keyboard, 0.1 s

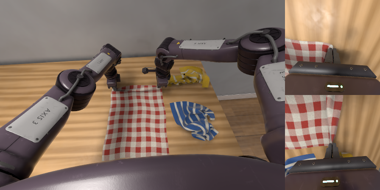R 97 626 465, -1 99 12, -8 -12 99, 2. L -173 677 482, -1 100 0, -8 0 100, 2. Base. Head -6 57. Camera 1511, 0 84 54, 100 0 0

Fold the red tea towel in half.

R> z2 L> f1 s1 z2
